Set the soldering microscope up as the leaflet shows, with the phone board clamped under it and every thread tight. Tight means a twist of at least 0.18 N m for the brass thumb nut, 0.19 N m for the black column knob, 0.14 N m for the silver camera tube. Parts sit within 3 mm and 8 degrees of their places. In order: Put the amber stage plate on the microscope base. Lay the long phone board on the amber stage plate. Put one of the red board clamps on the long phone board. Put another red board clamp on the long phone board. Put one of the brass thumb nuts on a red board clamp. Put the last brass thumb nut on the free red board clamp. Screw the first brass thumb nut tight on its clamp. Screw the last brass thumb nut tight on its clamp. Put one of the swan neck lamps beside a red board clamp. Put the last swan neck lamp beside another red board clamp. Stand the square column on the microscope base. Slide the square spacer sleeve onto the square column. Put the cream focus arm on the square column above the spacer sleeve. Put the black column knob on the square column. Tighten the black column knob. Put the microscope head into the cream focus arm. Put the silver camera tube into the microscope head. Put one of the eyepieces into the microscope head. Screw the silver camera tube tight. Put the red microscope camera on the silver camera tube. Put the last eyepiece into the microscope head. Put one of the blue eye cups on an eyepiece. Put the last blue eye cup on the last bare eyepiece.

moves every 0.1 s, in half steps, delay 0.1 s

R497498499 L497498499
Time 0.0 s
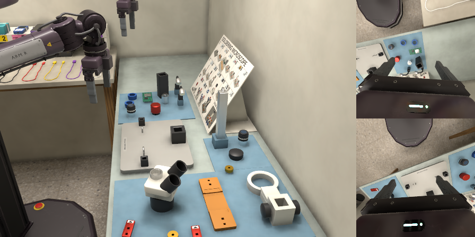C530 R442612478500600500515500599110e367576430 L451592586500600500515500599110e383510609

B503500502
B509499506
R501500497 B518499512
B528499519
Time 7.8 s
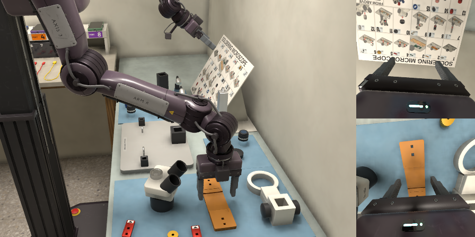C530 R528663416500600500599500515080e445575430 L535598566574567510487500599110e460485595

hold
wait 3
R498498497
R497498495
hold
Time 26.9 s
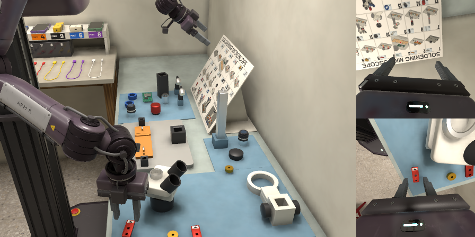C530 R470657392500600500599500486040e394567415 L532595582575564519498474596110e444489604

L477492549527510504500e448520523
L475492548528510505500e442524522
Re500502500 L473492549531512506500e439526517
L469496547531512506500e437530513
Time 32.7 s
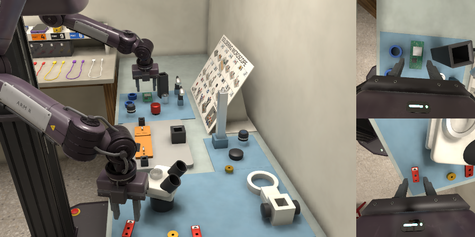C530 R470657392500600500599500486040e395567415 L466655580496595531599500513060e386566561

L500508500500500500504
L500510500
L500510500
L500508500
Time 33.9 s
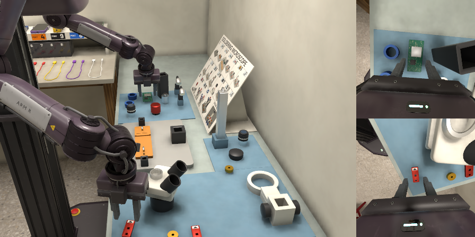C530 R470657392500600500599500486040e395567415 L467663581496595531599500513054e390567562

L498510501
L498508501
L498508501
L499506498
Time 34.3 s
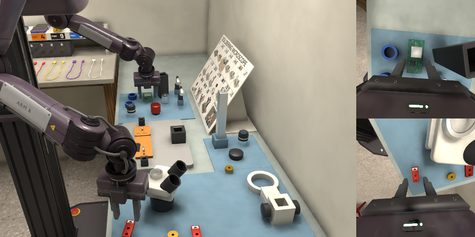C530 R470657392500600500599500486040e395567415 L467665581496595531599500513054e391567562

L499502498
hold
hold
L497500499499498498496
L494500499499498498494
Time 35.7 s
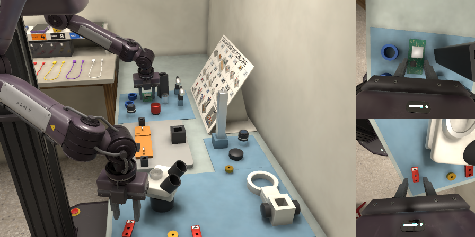C530 R470657392500600500599500486040e395567415 L467665581496595531599500513044e391567562

hold
L497500499500500500494
L497500499
hold
hold
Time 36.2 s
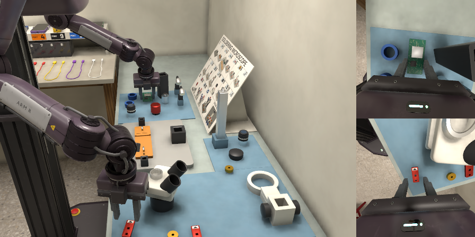C530 R470657392500600500599500486040e395567415 L467665581496595531599500513043e391568562

L497492499
L497484499
L499474498
L501464497
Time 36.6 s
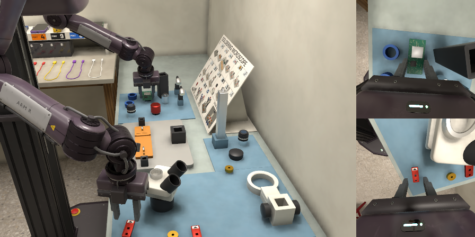C530 R470657392500600500599500486040e395567415 L467662581496595530599500513043e389567562

L498448494
L497434488
L497430471
L499438452
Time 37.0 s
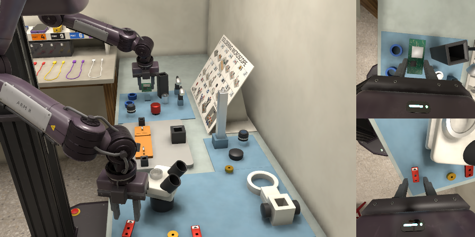C530 R470657392500600500599500486040e395567415 L466649577497595530599499513043e384565561

L501464427
L504488408
L505500400
L505502400
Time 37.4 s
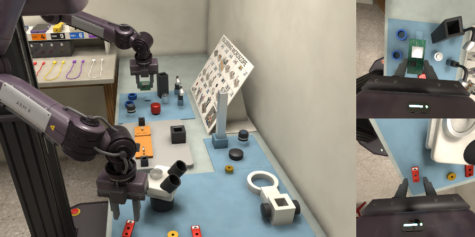C530 R470657392500600500599500486040e395567415 L467644558496595531599500513043e388564567

L505504400
L505504400
L505502400
L506500397
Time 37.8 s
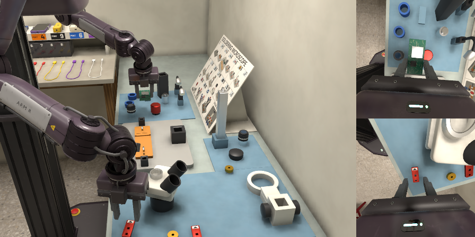C530 R470657392500600500599500486040e395567415 L469645533496595531599500513043e400567569

L506500397
L504500398
L503498400
L504498401500498500500
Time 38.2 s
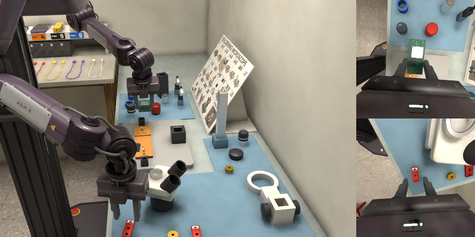C530 R470657392500600500599500486040e395567415 L470645511496595531599500514043e413572561

L504500401
L503502404
L503506414497500499500
L501514427
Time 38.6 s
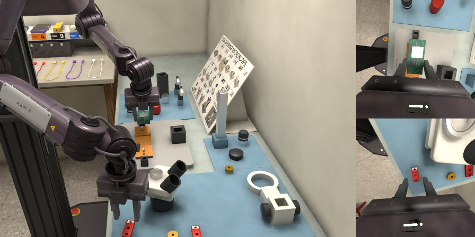C530 R470657392500600500599500486040e394567415 L471646492496595531599500514043e422576548

L500528450
L498540472
L498540487
L497534492
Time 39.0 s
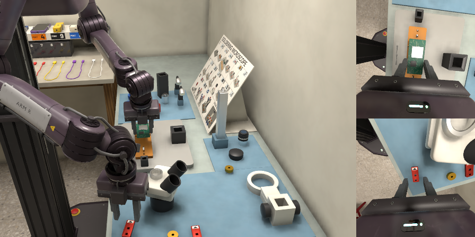C530 R470657392500600500599500486040e394567415 L471654484496595531599500514043e426576540

L497524495
L499516498
hold
L498500501
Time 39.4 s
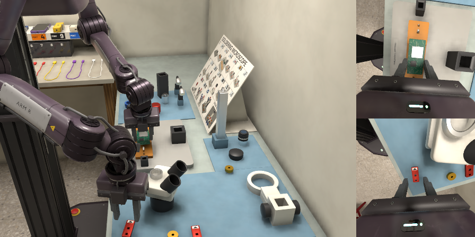C530 R470657392500600500599500486040e394567415 L472658483496595530599500514043e426576538

hold
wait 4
L498500504
hold
hold
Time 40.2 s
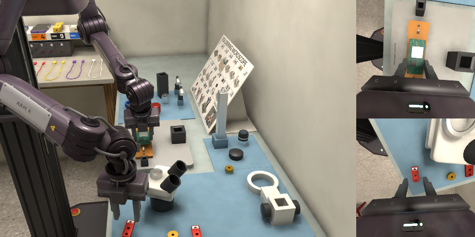C530 R470657392500600500599500486040e394567415 L471658484496595530599500514043e426576538

hold
L498500501
L497504502
L497506502
L496506505
L498508504
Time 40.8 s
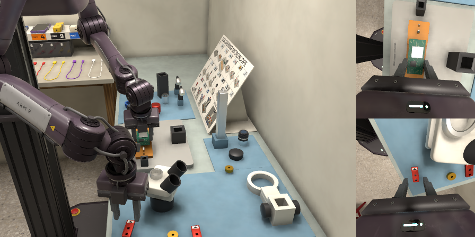C530 R470657392500600500599500486040e394567415 L471659484496595530599500514043e426576538

L498510504
L498506504
L498502501
L498502501
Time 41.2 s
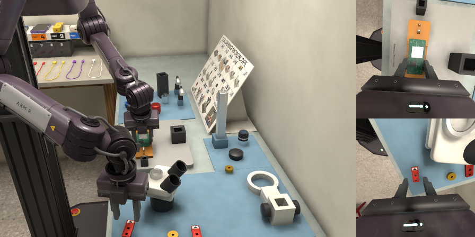C530 R470657392500600500599500486040e394567415 L471661485496595530599500514043e426576538

hold
hold
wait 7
L500500500
hold
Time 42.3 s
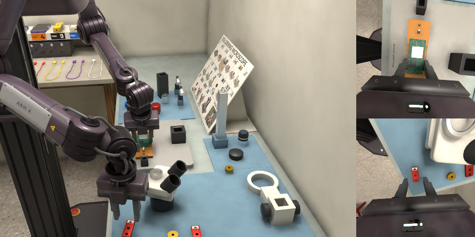C530 R470657392500600500599500486040e394567415 L471661484496595531599500514043e426576537

hold
L500500500
hold
L498498501
hold
L498500501
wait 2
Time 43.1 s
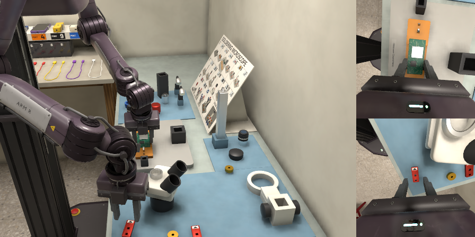C530 R470657392500600500599500486040e394567415 L471661484496595530599500514043e426576537

hold
hold
L497500499
L499500498
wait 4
L498500501
hold
L498502501
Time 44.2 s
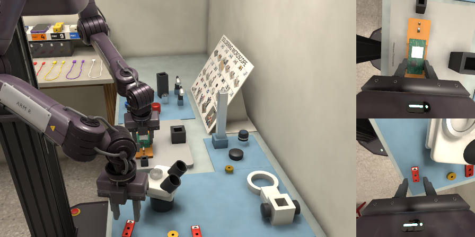C530 R470657392500600500599500486040e394567415 L471662484496595530599500514043e426576537

L498502501
L498498501
hold
L498500501
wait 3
L498500501500500500514
L498500501500500500510
hold
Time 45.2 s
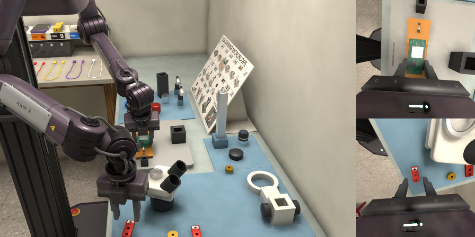C530 R470657392500600500599500486040e394567415 L471662484496595531599500514043e426576537

hold
hold
L498498501
hold
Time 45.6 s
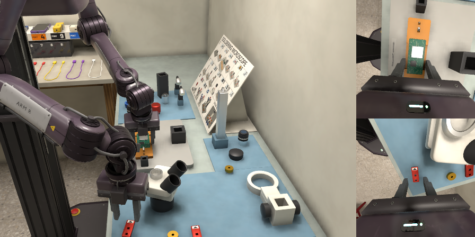C530 R470657392500600500599500486040e394567415 L471662484496595531599500514053e426576537

hold
hold
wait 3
R498500501500500500494 L497492499
R498502501 L499484498
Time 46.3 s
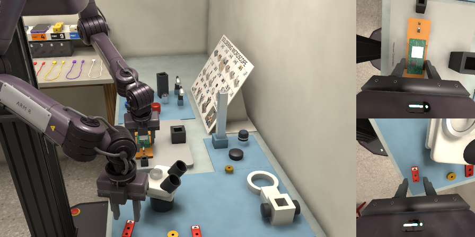C530 R470657392500600500599500486040e395567415 L471661484496595531599500514053e426576537

R498504501 L499476498
R498504501500500500504 L500466500
R499504503 L501452504
R499506503 L503438515
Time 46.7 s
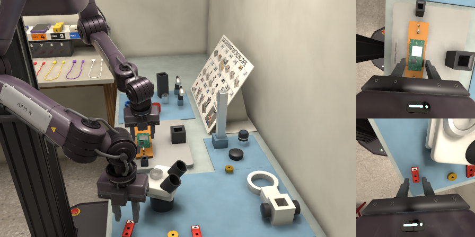C530 R470658392500600501599500486034e395567414 L472653483496595530599500514053e426576539

R497506502 L506428527
R498506501 L511424541500500500487e499496542
R498506501 L516440559497500499500
R498506501 L523460574493500500500
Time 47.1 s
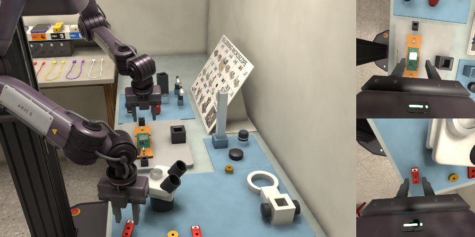C530 R470660392500600501599500486034e395567413 L474638492496596529599499514053e424576549

R497506502 L527478588490500499500
R497506502 L529488594489500498500
R497506502 L530490595489500498500
R498506501 L531490593491500497500
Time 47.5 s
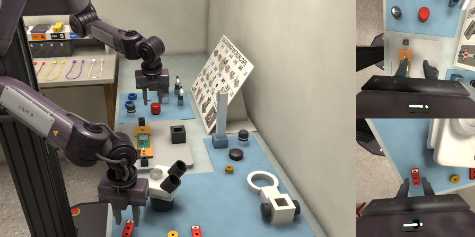C530 R470662392500600500599500486034e395567412 L482634515497598519599500514040e411574555

R498506501 L531490590491500497500
R500508500 L533490589489500498500
R500508500 L531492590489502498500
R500506500 L530492591491502497500
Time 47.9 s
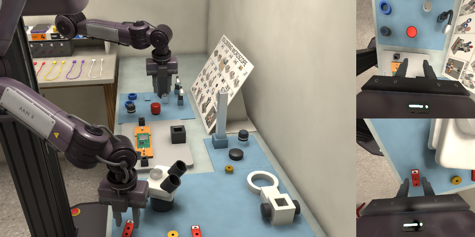C530 R470664392500600501599500486034e396567412 L488633532498599512599500514040e402574548

R498506501 L530490591491500497500
R498508501 L530490591490500499500
R498508501 L530490591490500499500
R499506503 L532494587491500497500
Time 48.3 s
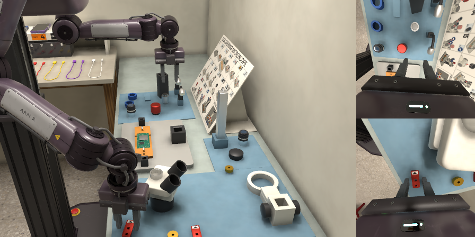C530 R470665392500600500599500486034e396568411 L495631553499600503599500513040e407576536

R499504503 L533504571493500497500
R498504501 L534514554
R497504499 L527514537
R497502499498498501500 L517508522
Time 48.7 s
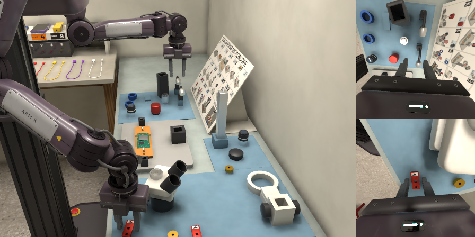C530 R470667392500600500599500486034e397568411 L503633566500600500599500513040e417577536

L507502510
hold
hold
hold
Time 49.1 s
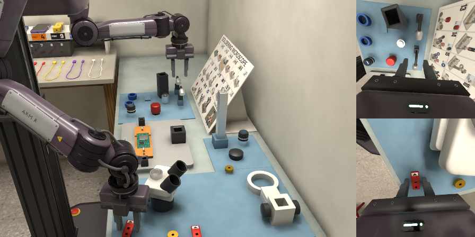C530 R470667392499600500599501487034e397567410 L504633567500600500599500513040e418577536

hold
R499502498500500500496
R498504497500500500475
hold
hold
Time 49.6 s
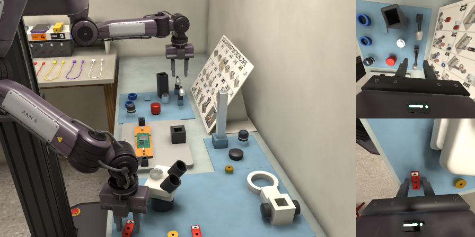C530 R470667392499600500599501487034e397568410 L504633567500600500599500513040e418577536

hold
hold
hold
hold
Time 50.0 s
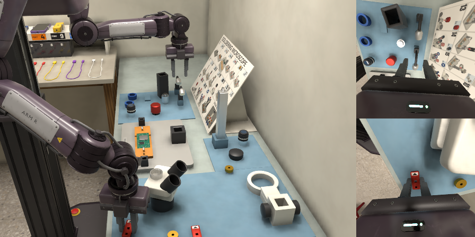C530 R470667392499600500599501487021e397568410 L504633567500600500599500513040e418577536

hold
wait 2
R498490501
R498480501
R498466501
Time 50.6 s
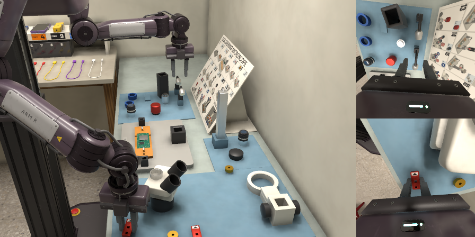C530 R470665392499600500599501487021e396567411 L504633567500600500599500513040e418577536

R499456503e488496515
R497452509
R493452519
R489456541500496500500
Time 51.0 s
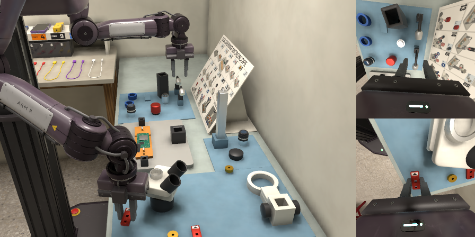C530 R470655394500600500599500487021e393566416 L504633567500600500599500513040e418577536

R484464562500492500500
R482476577500490500500
R483482586502488499500e466472470
R486484591501488497500
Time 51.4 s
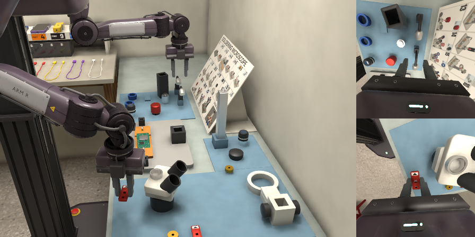C530 R466649410500600500600500494021e385561415 L504633567500600500599500513040e418577536

R490484593500490500500
R496492594500492500500
R503500594502492499500
R509502593502492499500
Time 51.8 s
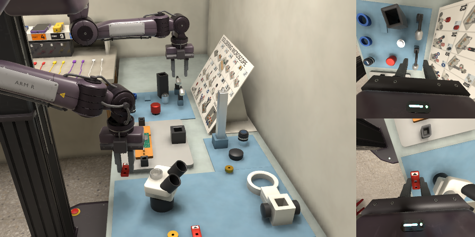C530 R466647431500600499600500502021e387559403 L504633567500600500599500513040e418577536

R512502593500492500500
R516502593500492500500
R519502593502492499500
R516502593503492501500
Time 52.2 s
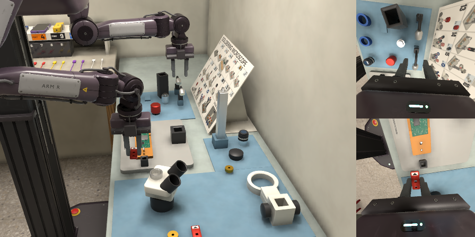C530 R470648455500600499600500508021e401566399 L504633567500600500599500513040e418577536

R511504589501492502500
R509512571500494500500
R510520551e546520518
R505524528502498499500
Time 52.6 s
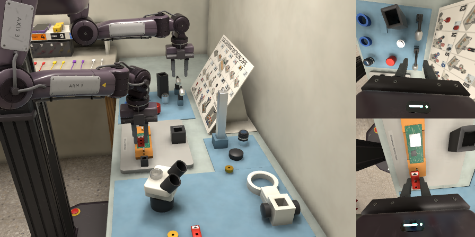C530 R473652469500600499599500512021e414572404 L504633567500600500599500513040e418577536

R501524512
R499518506
R499510503
R500504500
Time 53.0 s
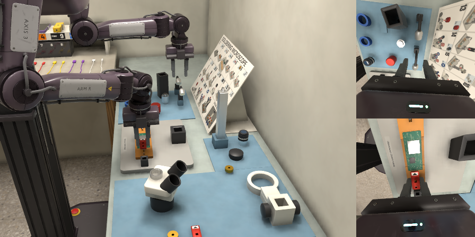C530 R473655470500600500599500512021e416573405 L504633567500600500599500513040e418577536

hold
hold
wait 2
R499500498
R500504500
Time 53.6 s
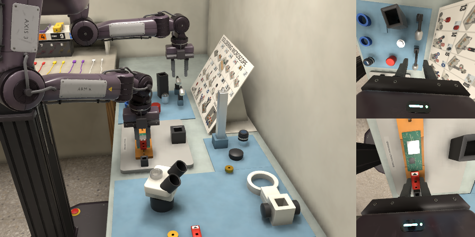C530 R473656470500600500599500512021e416573405 L504633567500600500599500513040e418577536

R500506500
R500504500
R499504498
R499506498
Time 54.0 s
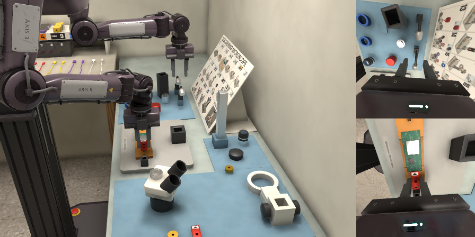C530 R473657470500600500599500512021e416573406 L504633567500600500599500513040e418577536

R499506498
R499498498
hold
hold
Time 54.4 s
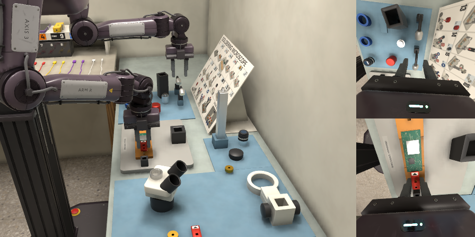C530 R473657470500600500599500512021e416573406 L504633567500600500599500513040e418577536

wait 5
R497500499
hold
R496502498
R497502499
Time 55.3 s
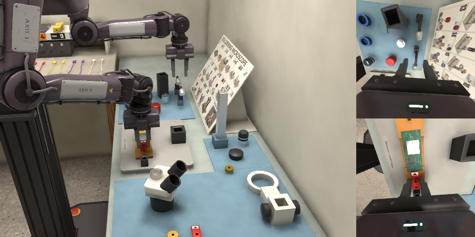C530 R473657470500600500599500512021e416573405 L504633567500600500599500513040e418577536

R500504500
R500504500
hold
R497502499
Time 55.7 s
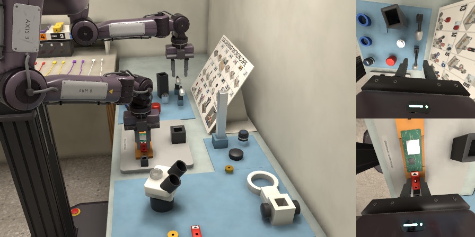C530 R473658470500600500599500512021e416573406 L504633567500600500599500513040e418577536

R499504498
R499506498
R498506501
R498506501
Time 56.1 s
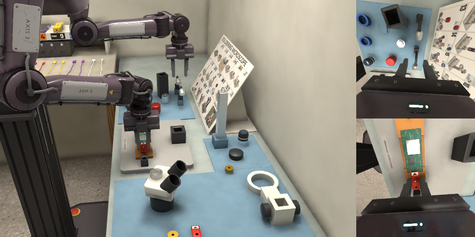C530 R473659470500600500599500512021e417573406 L504633567500600500599500513040e418577536

R499506498
R499506498
R498504501
R498504501
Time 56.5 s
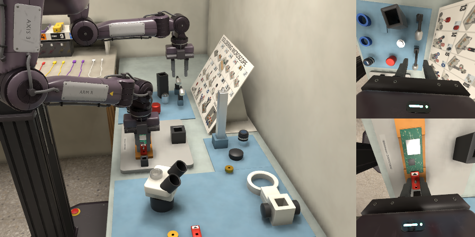C530 R473661470500600500599500512021e417574406 L504633567500600500599500513040e418577536

hold
R499504498
R499504498
R499500498
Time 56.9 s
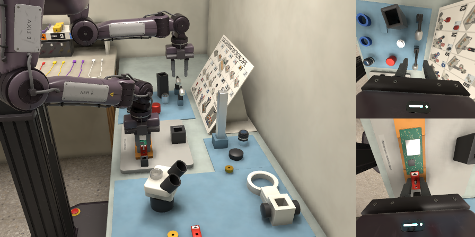C530 R473661470500600500599500512021e417574407 L504633567500600500599500513040e418577536

hold
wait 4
R499500498500500500514
R499500498500500500512
hold
